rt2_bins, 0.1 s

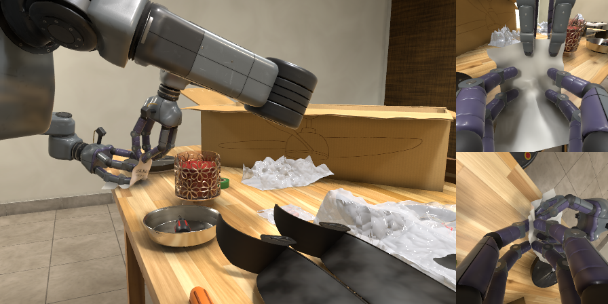R 511 -40 92, -1 38 -93, -1 93 38, 0, tips 22 -6 178, 22 11 177, -22 7 178, -22 -9 178. L 521 12 37, 10 -96 -25, -99 -10 0, 50, tips 22 35 176, 22 -34 176, -22 -34 176, -22 35 176. Camera -379 -660 296, 91 38 -18, 39 -92 0

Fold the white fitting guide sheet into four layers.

0 128 129 128 126 128 129 255 128 128 128 128 128 128 128 128 128 128 128 128 128 128 128 128 128 128 171 128 128 128 128 128 128 128 128 128 128 128 128
